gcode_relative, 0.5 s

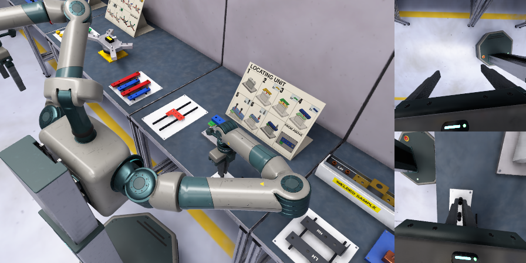R 422 -301 43, 0 0 -100, 97 -24 0, 12. L 78 570 316, 0 0 -100, 0 -100 0, 128. Base. Camera -199 -664 1069, 53 43 -73, 63 -78 0

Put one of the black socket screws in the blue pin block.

T1 G91 G1 X0.4 Y-1.4 Z47.6 A0.0 B0.0 C0.0 S0.0
